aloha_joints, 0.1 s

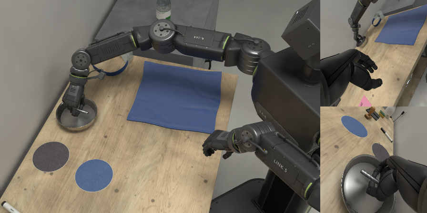R joints 90 56 -109 43 139 -58 -67, 604 -480 38, 0 0 -100, 79 62 0, 1, tips 15 29 90, 16 47 91, 5 37 55, -8 35 49, -18 34 44. L joints 124 40 -104 135 98 -44 28, 339 -1 201, 0 0 -100, -34 94 0, 24, tips 13 -21 104, 18 -58 105, 3 -58 105, -10 -58 102, -23 -60 92. Torso joints 727. Camera 817 493 1175, -32 -57 -76, -87 49 0
[2.163, 0.690, -1.813, 2.349, 1.709, -0.770, 0.484, 0.30, 0.013, -0.021, 0.104, 0.018, -0.058, 0.105, 0.003, -0.058, 0.105, -0.010, -0.058, 0.102, -0.023, -0.060, 0.092, 1.566, 0.975, -1.910, 0.748, 2.429, -1.004, -1.168, 0.01, 0.015, 0.029, 0.090, 0.016, 0.047, 0.091, 0.005, 0.037, 0.055, -0.008, 0.035, 0.049, -0.018, 0.034, 0.044, 0.727]

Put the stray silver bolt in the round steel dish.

[2.163, 0.691, -1.814, 2.349, 1.709, -0.771, 0.482, 0.29, 0.013, -0.021, 0.105, 0.018, -0.057, 0.106, 0.003, -0.057, 0.105, -0.010, -0.059, 0.102, -0.023, -0.060, 0.092, 1.514, 0.991, -1.900, 0.789, 2.426, -0.906, -1.122, 0.01, 0.015, 0.032, 0.089, 0.017, 0.044, 0.090, 0.005, 0.037, 0.055, -0.008, 0.036, 0.048, -0.018, 0.035, 0.043, 0.727]
